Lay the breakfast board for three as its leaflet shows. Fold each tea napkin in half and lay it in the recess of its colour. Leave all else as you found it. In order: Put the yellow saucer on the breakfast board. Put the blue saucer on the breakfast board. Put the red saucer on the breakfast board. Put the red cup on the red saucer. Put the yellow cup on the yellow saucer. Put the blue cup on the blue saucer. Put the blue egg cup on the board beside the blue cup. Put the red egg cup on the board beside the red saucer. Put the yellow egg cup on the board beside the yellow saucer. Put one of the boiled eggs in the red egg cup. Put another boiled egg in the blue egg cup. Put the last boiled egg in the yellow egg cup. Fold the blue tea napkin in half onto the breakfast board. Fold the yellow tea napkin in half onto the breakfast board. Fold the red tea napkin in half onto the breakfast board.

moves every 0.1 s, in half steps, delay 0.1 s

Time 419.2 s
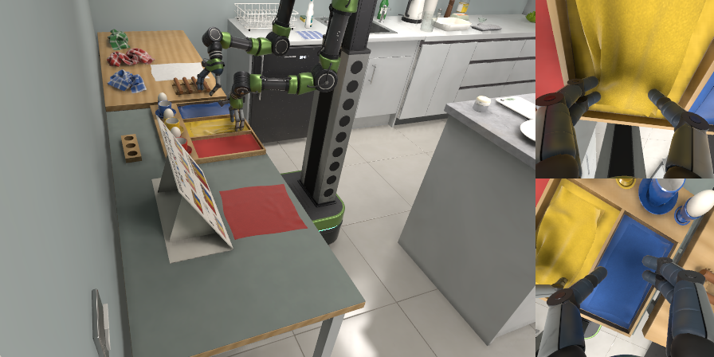C537 R442689666467591474420488559048t500467646i512532647m488532647e524648727 L479716639501600499460502592073t500546645i512456647m488456647e571649630

Lt500505500m500502500
Lt500501500m500504500
Lt500499501
Lt500498501
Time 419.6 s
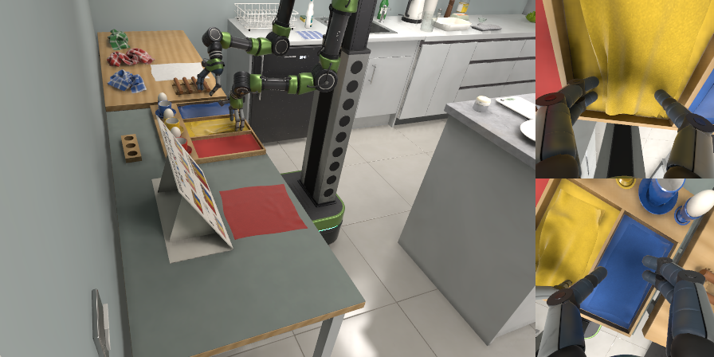C537 R442689666467591474420488559048t500467646i512532647m488532647e524648727 L479716639501600499460502592077t500551645i512457647m488456646e571649630

Lt500497501
Lt500496500m500501500
Lt500494500
Lt500494500
Lt500493501
L504502498t500497501i500497500m500497500
L504496498
L503488497
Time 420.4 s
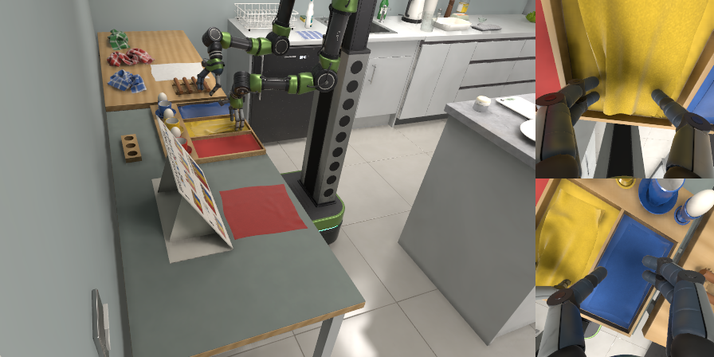C537 R442689666467591474420488559048t500467646i512532647m488532647e524648727 L479716639501600499460501592073t500547646i512456647m488456646e571649630

L502474499
L500458500498500501500t500500499
L502446499t500502500
L502444499
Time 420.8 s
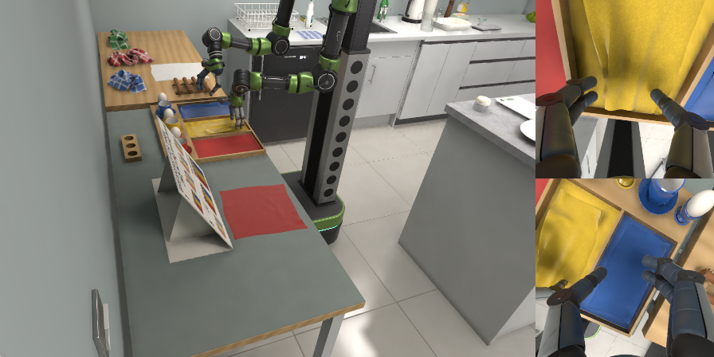C537 R442689666467591474420488559048t500467646i512532647m488532647e524648727 L479712639502600498460502592074t500545646i512454647m488455646e571649630

L502460499
hold
hold
hold
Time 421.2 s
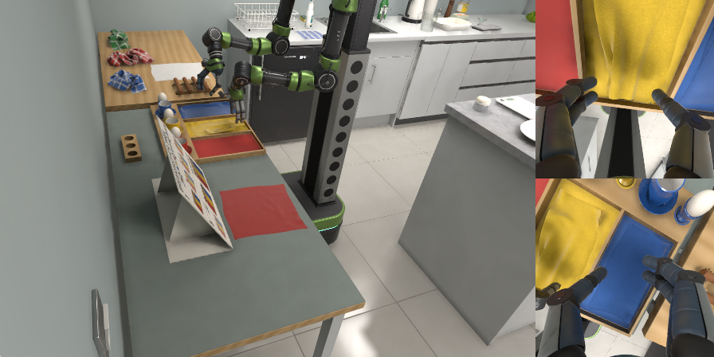C537 R442689666467591474420488559048t500467646i512532647m488532647e524648727 L479706639501600498460503592076t500547646i512454647m488454646e571649630

L503498501
L503498501
R504498500t500499500i500501500m500501500 L500498500i500501500m500501500
R513500501502504499500 L495496498t500496499i500503500m500504500
R531502502505510496500m500502500 L487490495500502500500t500497499i500502500m500502500
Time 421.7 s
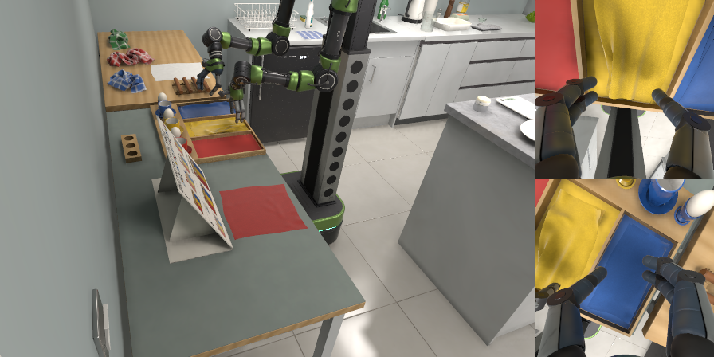C537 R442689666467591475420488559049t500466646i512533647m488533647e524648727 L478705639501600498460503592074t500547646i512455647m488455646e571649630

R557506501509518490500t500499500i500501500 L476484489500504500500t500496500i500504500m500504500
R580506503511524484500t500498500i500502500 L466478482503506501500t500499500i500501500m500501500
R595508503512530482500m500501500 L460474478503506501500t500496500i500502500m500503500
R601508502511532480500t500498500i500502500m500502500 L456472478503506501500t500499500m500501500
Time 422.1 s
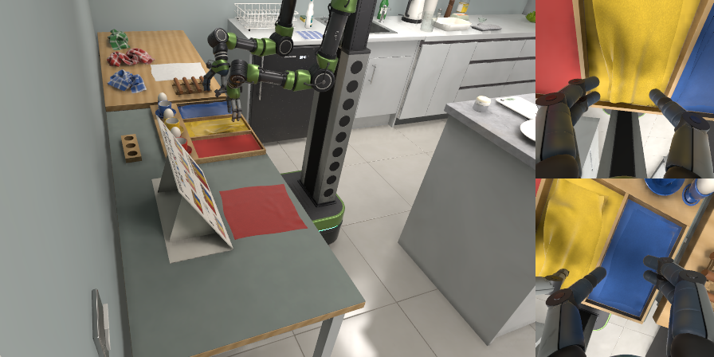C537 R453690666471594483427489568052t500465646i512534647m488534647e531649730 L473702636501600499463502593068t500543645i512458647m488458646e565649629

R604510499510534478500 L453474481503508501500t500497500i500503500m500503500
R601510496509534476500 L452478486t500499500i500501500m500501500
R597512487509534476500i500501500 L453482487501506502500t500497500i500502500m500502500
R593512473508534477500 L457486490500506500500t500492499i500506499m500506499
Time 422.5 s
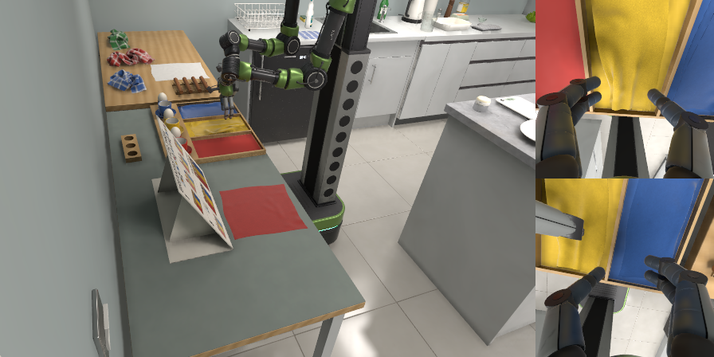C537 R470692666481598494441493580054t500464646i512535647m488535647e538649734 L465699634501600500466500594064t500541645i512459647m488460646e557647628

R586512457507534480500 L457488492500506500500t500499500i500501500m500501500
R579512442503532481500 L459490496500506500500t500495500i500504500m500504500
R571512432502530484500 L460492498500506500500t500502501i500501501m500500501
R564512427500528485500 L462494499500506500500t500501500i500502500m500501500
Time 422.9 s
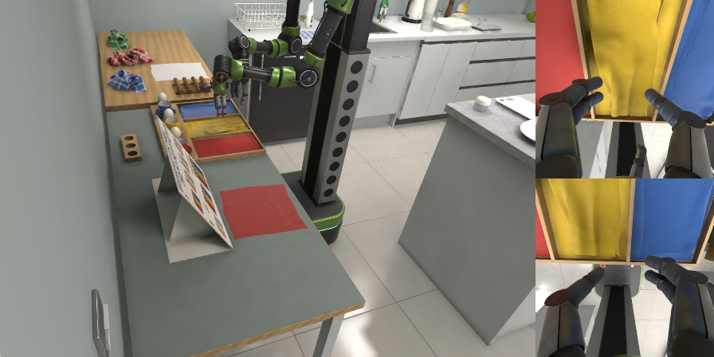C537 R483694658491600500456496590055t500464646i512536647m488535647e539649736 L458697632501600500469500595055t500536645i512463647m488464646e549645627

R559510429498526486500 L462494499t500501500
R552510434499524487500 L466494497501504502500
R541508448498518490500 L475496498
R528504464499512492500 L484496498
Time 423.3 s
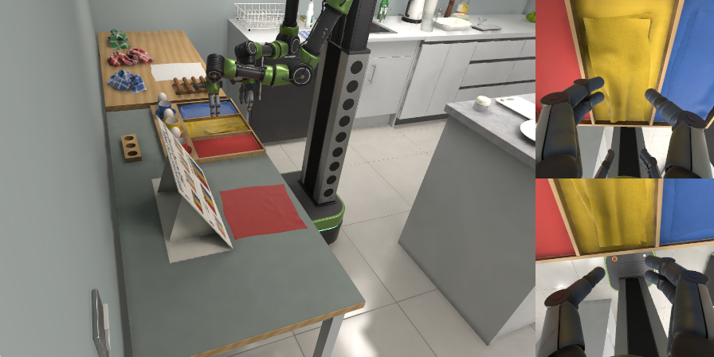C537 R492696646498600501469498595055t500464646i512536647m488535647e537649733 L452697632501600500472500596056t500537645i512464647m488464646e543643626

R517502479 L493498499500502500500
hold
hold
hold
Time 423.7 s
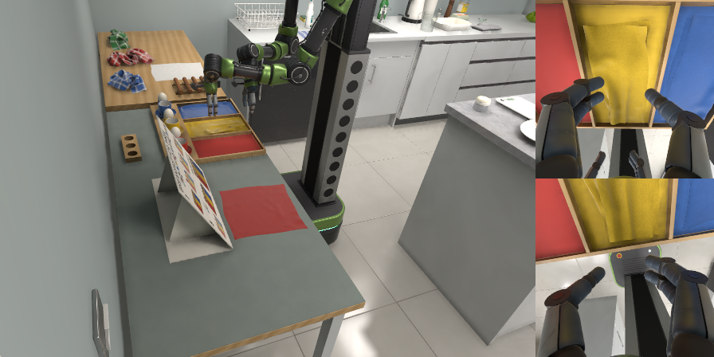C537 R494696644501600501471500596055t500464646i512536647m488535647e536649732 L451696632501600500473500596056t500537645i512464647m488464646e542643626

hold
B500502500
B501508500
B502516500
B502523500
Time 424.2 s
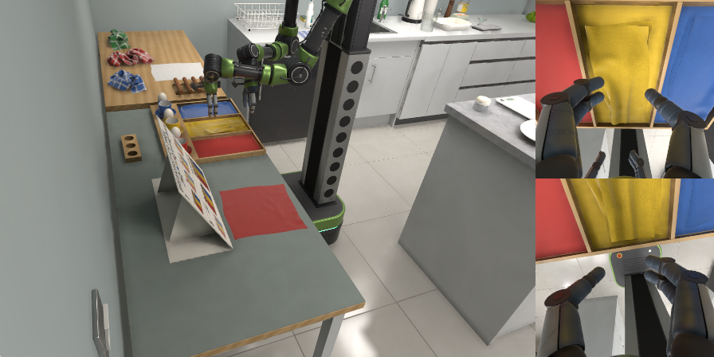C537 R494696642501600500471500596055t500464646i512536647m488535647e537649729 L452696630501600500473500596056t500537645i512464647m488464646e542643623

B502530500
B503537500
B504544500
B505550500
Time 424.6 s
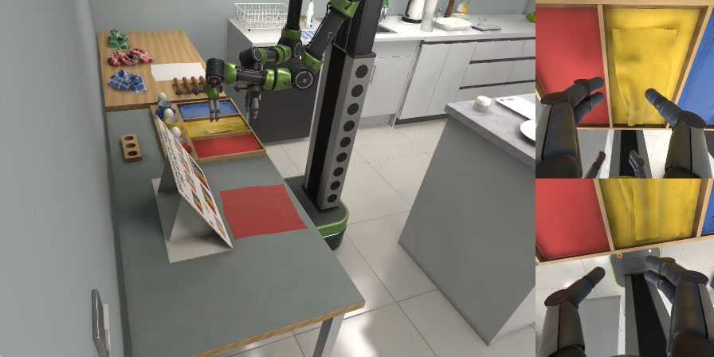C537 R498696629501600500471500596055t500464646i512536647m488535647e540649720 L455696617501600500473500596056t500537645i512464647m488464646e545643613

B505555499
B506560499
B506564500
B506568500
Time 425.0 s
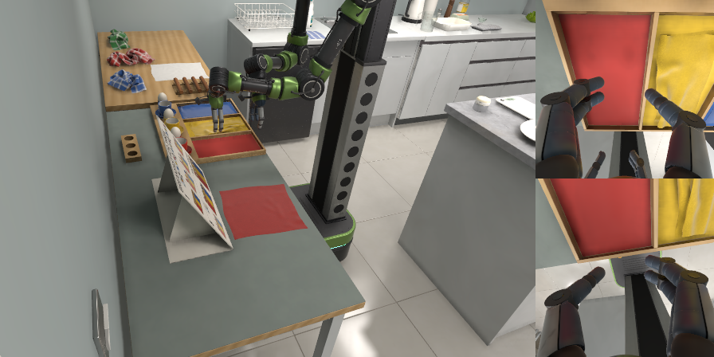C537 R504696607501600500471500596055t500464646i512536647m488535647e546649698 L461696595501600500473500596056t500537645i512464647m488464646e551643592

B506570500
B507572500
B507573500
B507573499
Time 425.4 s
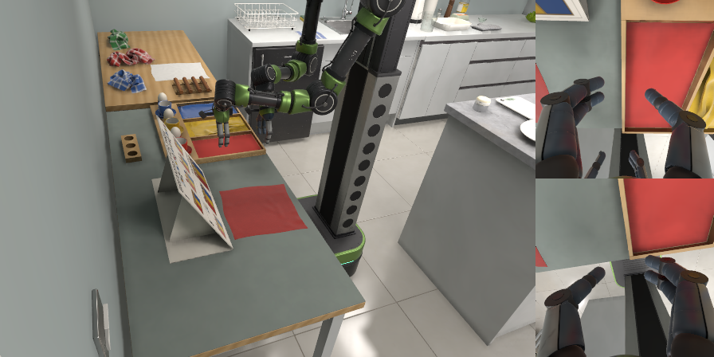C537 R513696575501600500471500596055t500464646i512536647m488535647e555649663 L470696563501600500473500596056t500537645i512464647m488464646e561643556

B507573499
B506572500
B506570500
B506566500
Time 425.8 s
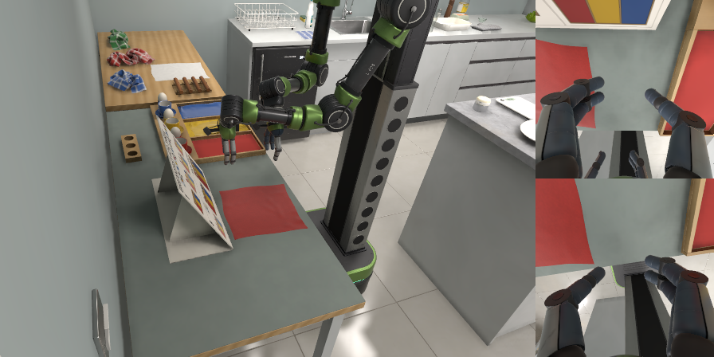C537 R521697546501600500471500596055t500464646i512536647m488535647e563649634 L478697534501600500473500596056t500537645i512464647m488464646e569643528

L502498504 B506562500
B505558500
B505554499
B505548499
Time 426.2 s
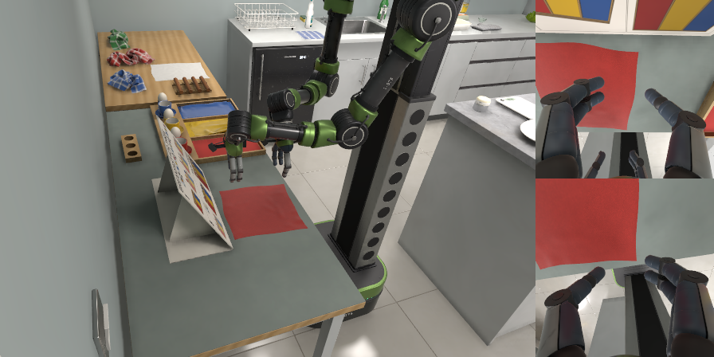C537 R528697522501600501472500596055t500464646i512536647m488535647e570649611 L485697510501600500473500596056t500537645i512464647m488464646e575643504

B504542500
B503535500
B502529500
B502521500
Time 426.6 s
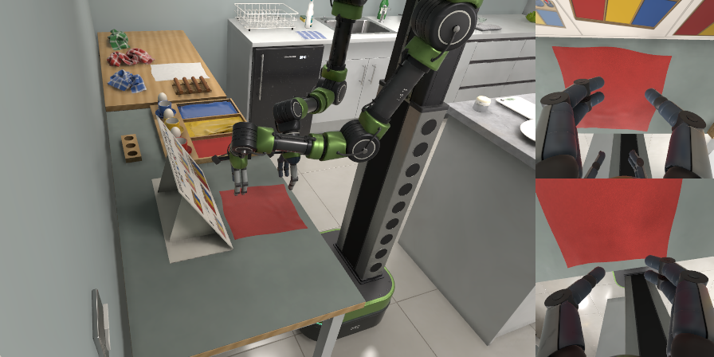C537 R531697508501600501472500596055t500464646i512536647m488535647e573649599 L489697497501600501473500596056t500537645i512464647m488464646e578643492

B501514500
hold
hold
hold
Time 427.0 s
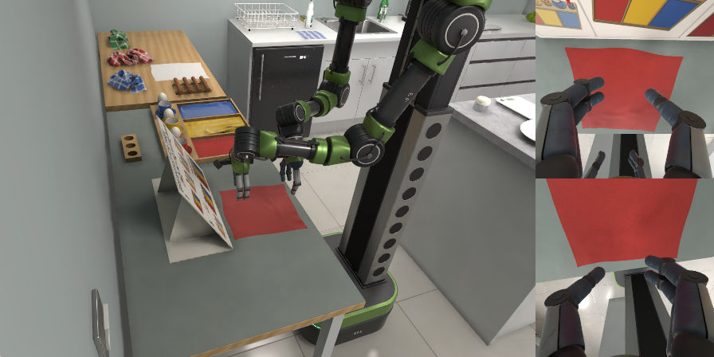C537 R533697504501600501472500596055t500464646i512536647m488535647e575649592 L490696492501600500473500596056t500537645i512464647m488464646e580643486

R499506503 L499506503 B500500500
R499516498 L500516500
R497530497 L497532497
R492542497 L495544498
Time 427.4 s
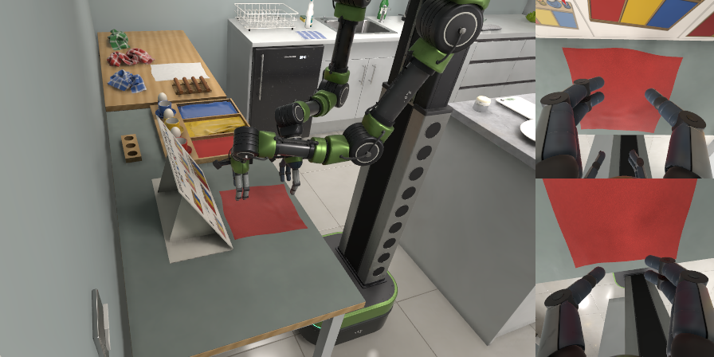C537 R532699504501600500472500596055t500464646i512536647m488535647e575649592 L489699493501600500473500596056t500537645i512464647m488464646e580642486

R488554498 L494554501
R487560501 L494560501
R490558502 L494556502
R496552500 L496550502
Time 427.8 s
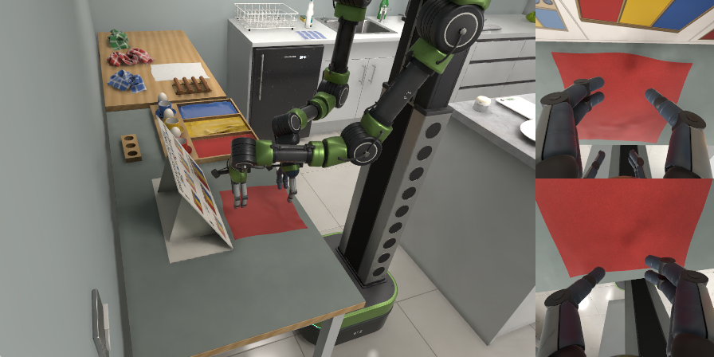C537 R530708504501600501472500596055t500464646i512536647m488535647e574649591 L488708492501600500473500596056t500537645i512464647m488464646e578642485

R497542499 L498540501
R500536500 L501534502
R500530500 L501528502
R501524502 L501524502
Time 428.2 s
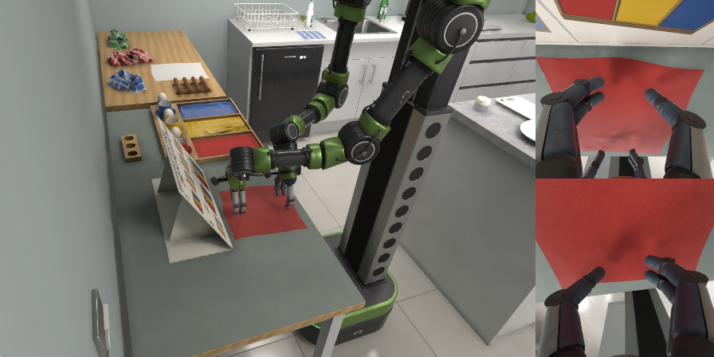C537 R530715504501600501472500596055t500464646i512536647m488535647e574649591 L488715492501600500473500596056t500537645i512464647m488464646e576641485

R501518502 L500518500
R503514501 L500514500
R503512501 L500510500
R503508501 L503508501
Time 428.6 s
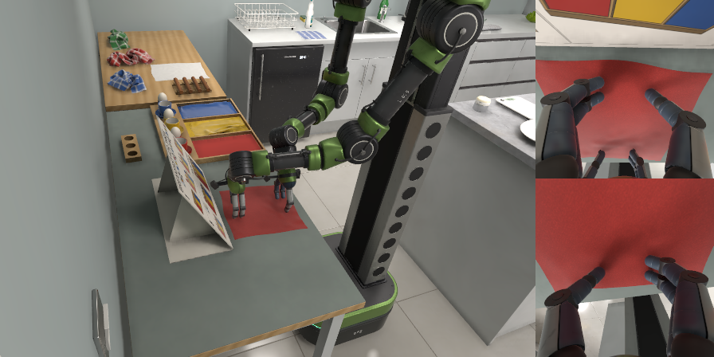C537 R530717504501600500472500596055t500464646i512536647m488535647e574649590 L487717493501600500473500596056t500537645i512464647m488464646e575641485

R503506501
R503506501 L503504501
Rt500499500 L503504501
hold
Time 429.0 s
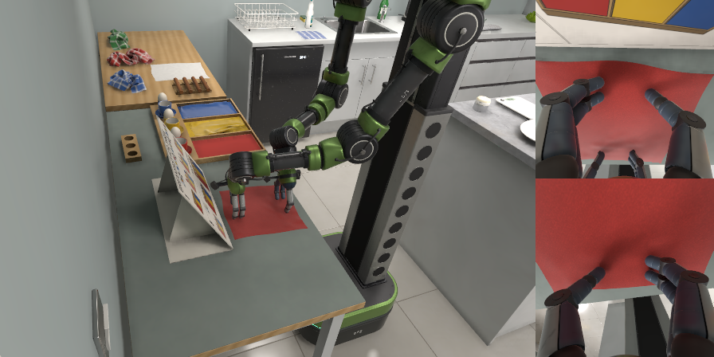C537 R530718504500600500472500596055t500464646i512536647m488536647e574649590 L487718493501600500473500596056t500537645i512464646m488464646e575640485

R503506501
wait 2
Rt500498500 Li500500501
Rt500499500 L503506501t500498500i500503500m500503500
Rt500505500i500496500m500496500 Lt500494499i500504500m500504500
Rt500510498i500493499m500493499 Lt500488498i500509499m500509499
Rt500513498i500490499m500490499 Lt500483496i500513498m500513498
R503506501t500514497i500487498m500487498 Lt500484497i500516498m500515498
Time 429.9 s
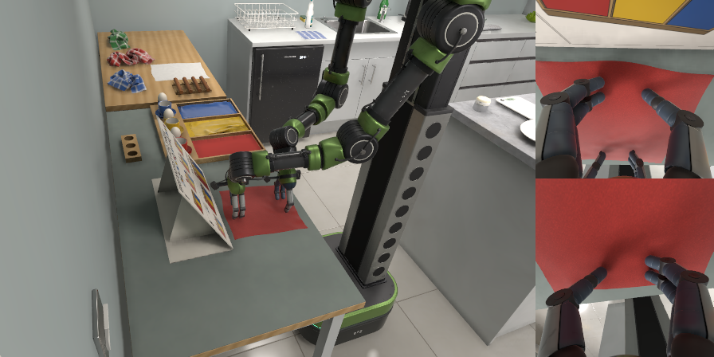C537 R530718504500600501471499596046t500472644i512534646m488535646e574649590 L487718492501600499473501596042t500526643i512466646m488469646e575640485

Rt500511497i500486498m500486498 Lt500506502i500503501m500500501
Rt500496502i500501501m500501501 Lt500506503i500500501m500497502
Rt500491503i500499501m500502501 Lt500509503i500503502
Rt500494503i500501502m500502502 Lt500502501i500504501m500500501
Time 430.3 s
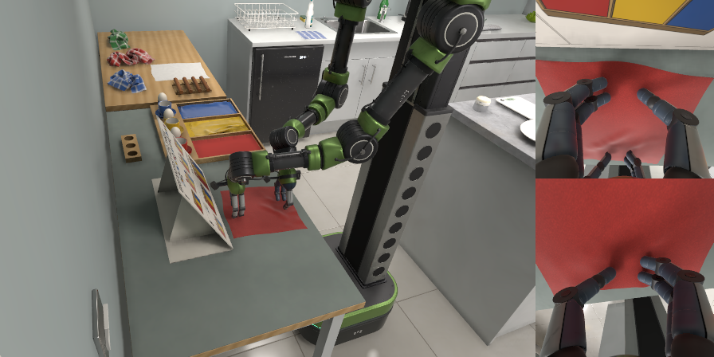C537 R530718504500600501472499596036t500475644i512530646m488527646e574649590 L487718493501600499473501596039t500526645i512468646m488473646e575640485

Ri500500501m500501501
Rt500503500i500498500m500498500 Lt500499500i500502500m500501500
Rt500507498i500494499m500495499 Lt500494499i500505499m500504499
Rt500508498i500493499m500493499 Lt500490497i500509498m500508498
Rt500512496i500489498m500489498 Lt500483495i500514497m500513497
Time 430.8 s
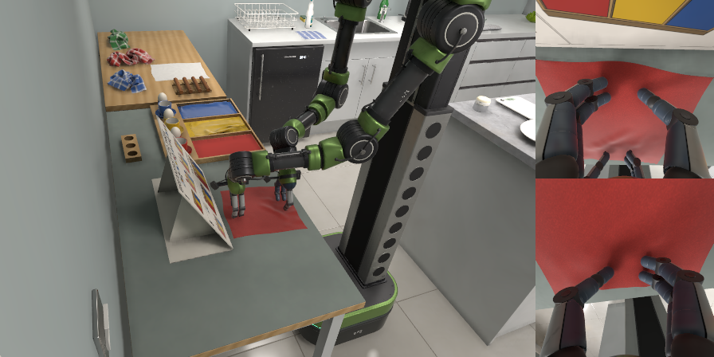C537 R530718504500600501472499596030t500480644i512529646m488526646e574649590 L487718492501600499473501596033t500523644i512469646m488476646e575640485

Rt500513496i500486497m500486497 Lt500480492i500520495m500516495
Rt500514495i500483496m500486496 Lt500484493i500520495m500514495
Rt500495503i500500501m500502501 Lt500492498i500514498m500509498
Rt500485505i500502503m500508503 Lt500518508i500493505m500488505
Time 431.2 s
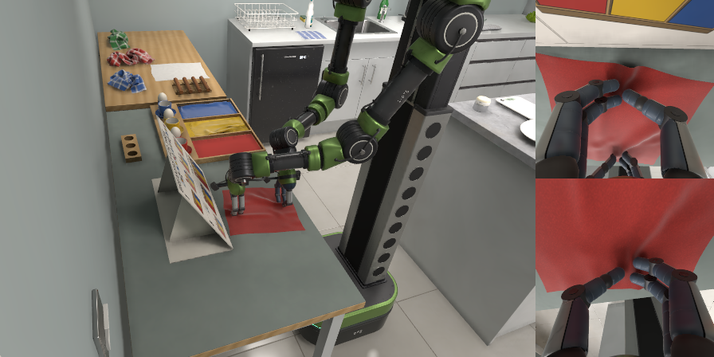C537 R530719504501600501472500596006t500492640i512518643m488513643e574649590 L487719493501600500473500596000t500503637i512488642m488492641e575640485

Ri500505504 Li500490505
Rt500491503i500505504m500507503 Li500488504
Rt500496502i500504502m500503502 Lt500506502i500492503m500494502
Rt500502500i500501500m500499500 Lt500504502m500496502
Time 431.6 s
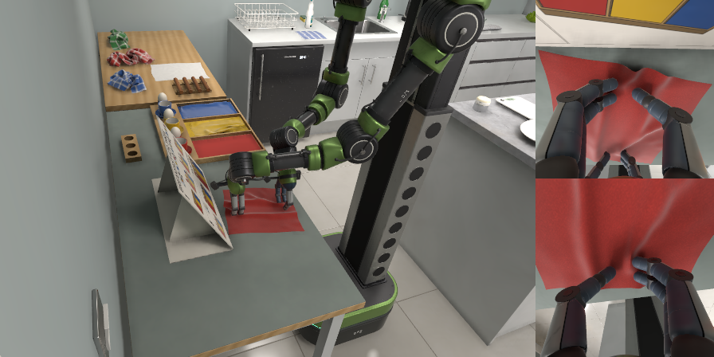C537 R530718503500600500472500596023t500479645i512519646m488519646e574649590 L487718493500600500473500596021t500519644i512481646m488481646e575640485

Rt500507498i500497499m500495499
Rt500508498i500495499m500494499 Li500495502m500496502
Rt500509497m500494498 Lt500502501i500497501m500498501
Rt500511496i500491497m500489497 Lt500496499i500503499m500503499
Rt500508497 Lt500491497i500507498m500508498
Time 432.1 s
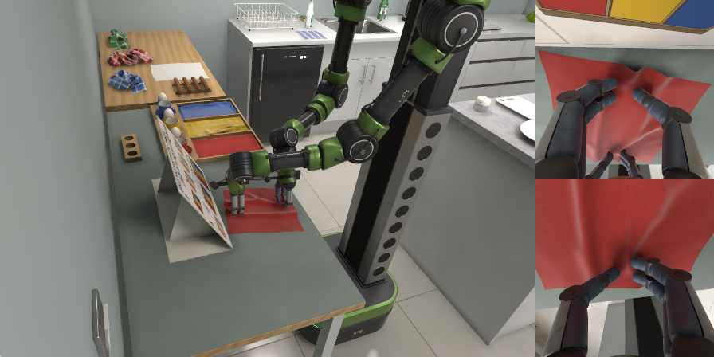C537 R530718504500600500472500596011t500487643i512516645m488515645e574649590 L487718493501600500473500596020t500519645i512481646m488481646e575640485

Rt500493503i500503501m500504502 Lt500488496i500509497m500510497
Rt500489505i500506503 Lt500491497
Rt500492504i500504503m500505503 Lt500493498i500507498m500508498
Rt500499501m500501501 Li500505499m500507498
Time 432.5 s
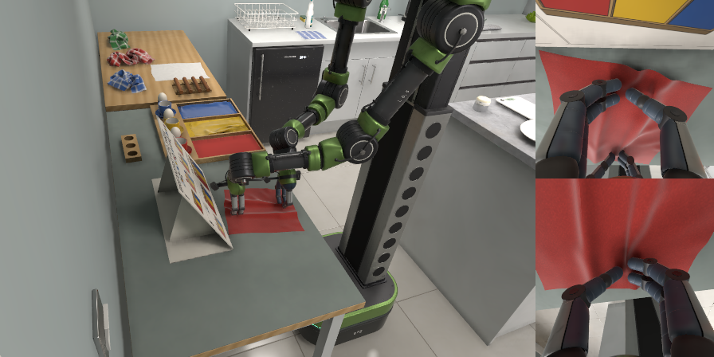C537 R530718503501600500472500596010t500487644i512514645m488513645e574649590 L487719492501600500473500596002t500508641i512489644m488488644e575640485

Rt500504499i500498500m500497500 Lt500506503i500495502m500496502
Rt500507497i500496498m500495498 Lt500510505i500494504m500493504
Rt500509497i500495498m500494498 Lt500507504i500496504m500495504
Rt500510496i500492497m500491497 Lt500501501i500498501m500498501
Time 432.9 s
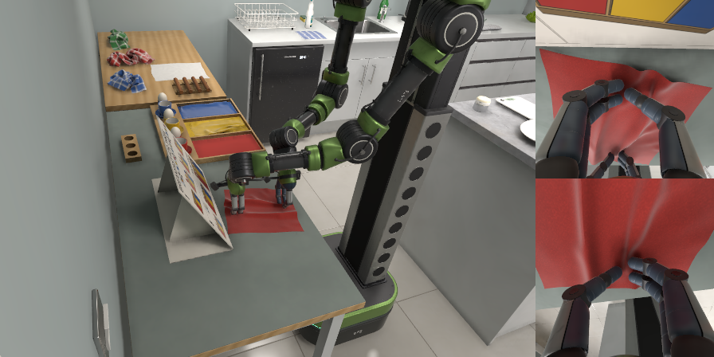C537 R530718504501600500472500596003t500491642i512512644m488511645e574649590 L487718493501600500473500596004t500510644i512489645m488489645e575640485

Lt500494498i500503499m500504499
Rt500504499i500494499 Lt500493497i500504498m500505498
Rt500501500i500497500m500498500 Lt500495498i500503499m500503499
Rt500502500m500497500 Li500502500m500503500
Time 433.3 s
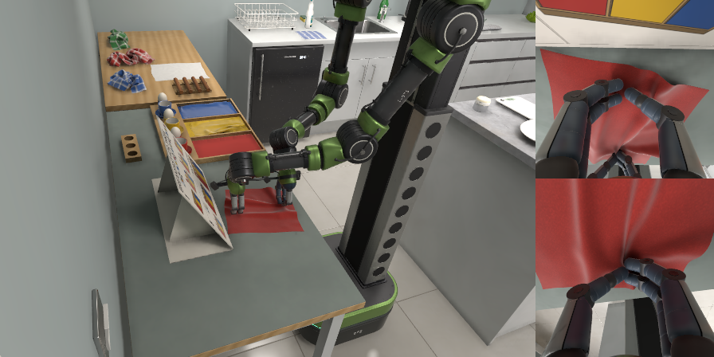C537 R530719504501600500472500596000t500496641i512508644m488505643e574649590 L487718492501600500473500596000t500506642i512491644m488491645e575640485

Rt500505499i500495499m500495499 Lt500495498i500505499m500506498
Rm500496499 Lt500506503i500497502m500497502
Rt500504499 Lt500501501i500500501m500501500
Rt500506497i500493498m500494498 Lt500505503i500498502m500497502
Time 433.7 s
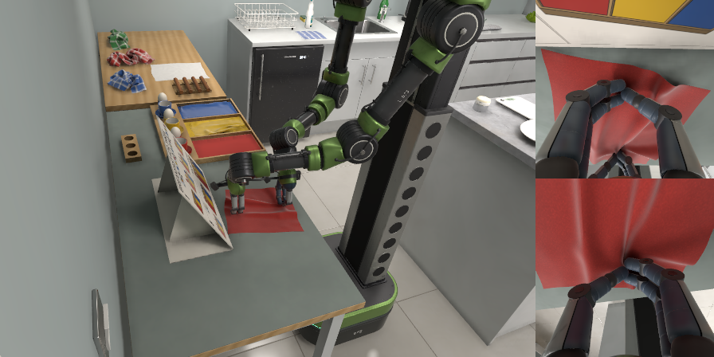C537 R530718504501600500472500596000t500496642i512508644m488505644e574649590 L487718493501600500473500596000t500506643i512492645m488492645e575640485

Rt500513493i500487495m500488495 Lt500495498i500504499m500504499
Rt500516491i500485494m500487494 Lt500486493i500511495m500511495
Rm500487493 Lt500481489i500516493m500516493
Ri500486494
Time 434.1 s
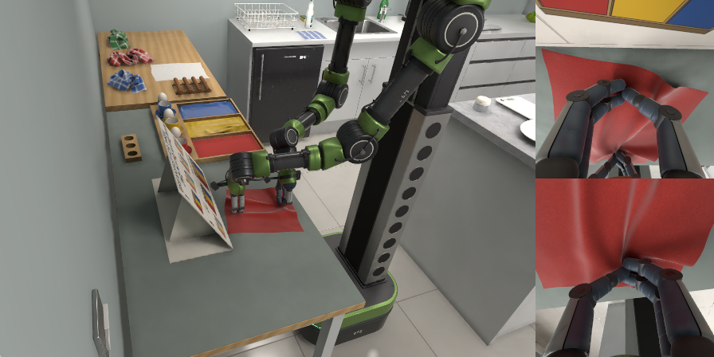C537 R530718503501600500472500596000t500498641i512506644m488503644e574649590 L488719493501600500473500596000t500502641i512495644m488495644e575640485

Lt500506505i500497503m500497503
Lt500505505i500499503m500499503
Rt500515492m500488494
Lt500499502i500502502m500502502
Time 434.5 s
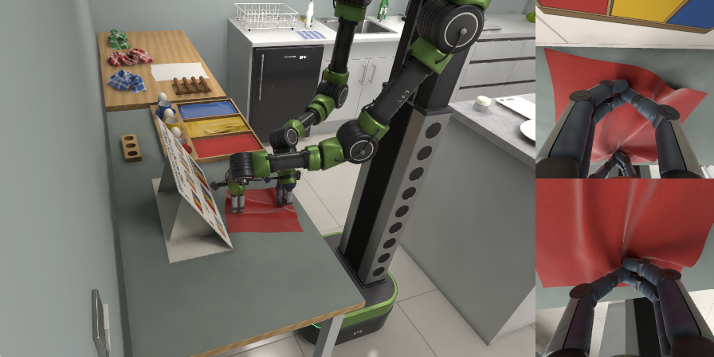C537 R530718504501600500472500596000t500498641i512505644m488503644e574649590 L487718493501600500473500596000t500504644i512495645m488496646e575640485

Lt500498501i500503501m500503501
Rt500515491i500486493 Lt500497501i500504501m500504501
Rm500487493 Lt500494497i500505497m500506497
Lt500484491i500513493m500514493
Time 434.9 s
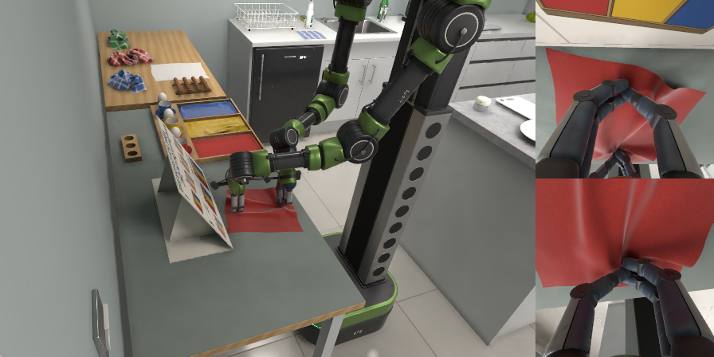C537 R530718503501600500472500596000t500499641i512505644m488503644e574649590 L487718493501600500473500596000t500504646i512496647m488497648e575640485

Rt500513493i500487494m500489495 Lt500486492i500511494m500512494
Rt500504498i500494498m500496498 Lt500496496i500504497m500504497
Rt500494503i500502501m500504502 Lt500506501i500496500m500496500
Rt500490504i500504502m500507503 Lt500509501i500493500m500493500
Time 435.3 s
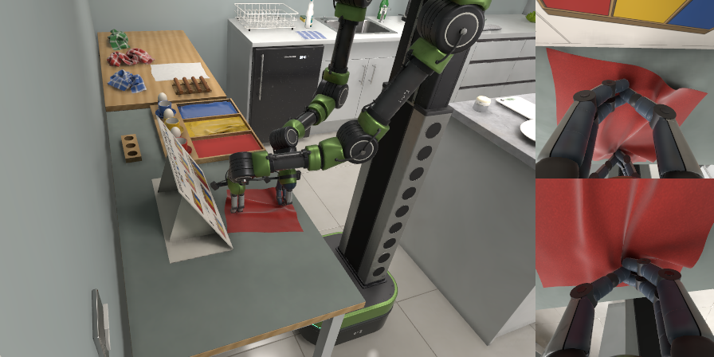C537 R530718503501600500472500596000t500498641i512506645m488503644e574649590 L488718492501600500473500596000t500502644i512497646m488497646e575640485

Rt500490504i500505502m500506502 Li500492501m500492501
Rt500491504i500506503m500506502 Lt500508502i500492502m500492502
Rt500492503m500506502 L502502499t500508502i500493502m500492502
Rt500492503i500506502m500506502 Lt500508503i500493503m500493502
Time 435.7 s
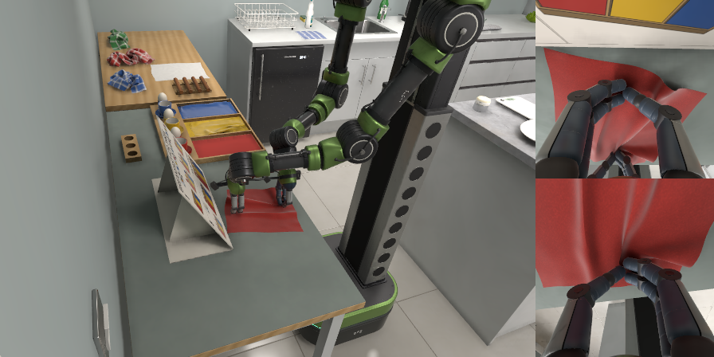C537 R530718504501600500472500596000t500492644i512507646m488507646e574649590 L487718493501600500473500596000t500507644i512492645m488493645e575640485

Rt500488503i500510502m500509502 Lt500511503i500490502m500490502
Rt500488503i500511502 Lt500511502i500490502m500490501
Rt500488503i500510502m500509502 Lt500511502i500491502m500491501
Rm500507501 Li500493502
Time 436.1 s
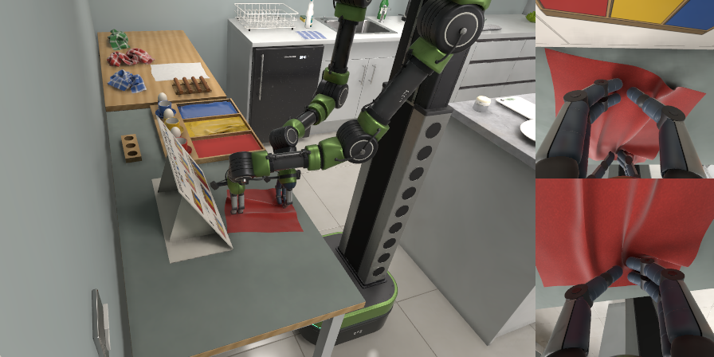C537 R530718504501600500472500596009t500487645i512513647m488512647e574649590 L487718493501600500473500596012t500515645i512486646m488485646e575640485

Rt500487502i500510501m500510501 Lt500510501i500490501m500492501
Rt500487501
Rt500487501i500509501m500508501 Li500490501
Lt500504501i500495501m500496501
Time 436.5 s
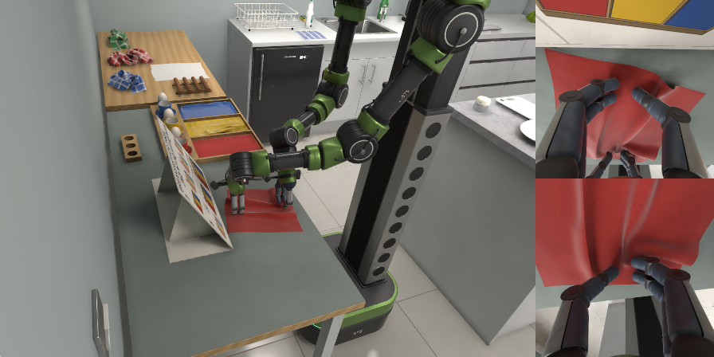C537 R530718504501600500472500596021t500481645i512519647m488518647e574649590 L487718493501600500473500596020t500519645i512482646m488481646e575640485

Rt500502500i500499500m500499500 Lt500495498i500504499m500504499
Rt500511497i500493498m500493498 Lt500487495i500511497m500510497
Rt500520493i500487496m500487496 Lt500480492i500517495m500515495
Rt500524490i500483494m500483494 Lt500485494
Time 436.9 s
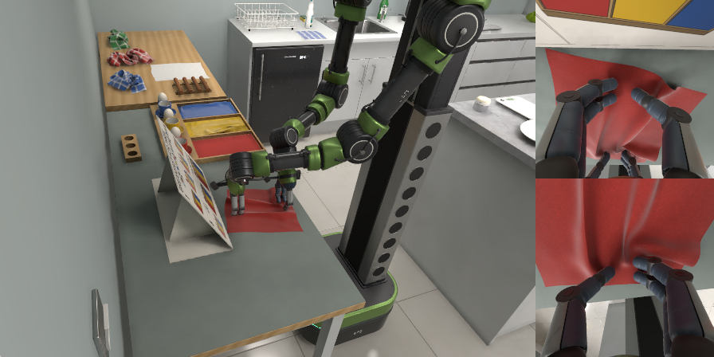C537 R530718503501600500472500596017t500483644i512518646m488517646e574649590 L487718492501600500473500596008t500511642i512485645m488486644e575640485

Rt500514494i500487496m500489496 Lt500493498i500508498m500506498
Rt500487506i500507504m500508504 Lt500515507i500490504m500490504
Rt500478508i500515505m500514504 Lt500519507i500486505m500486505
Rt500477507i500517504 Lt500516505i500486504m500488504
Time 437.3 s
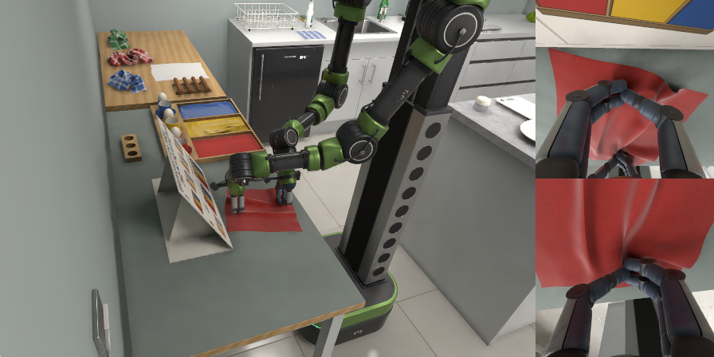C537 R530719504501600500472500596000t500496640i512508643m488507643e574649590 L487719493501600500473500596000t500505640i512493643m488492643e575640485

Rt500487503i500517503m500511502 Lt500510502i500487502m500491502
Rt500491502i500513502m500508501 Lt500508502i500489502m500493502
Ri500511502m500506501 Lt500507501m500494501
Rt500493501 Li500493501m500494501
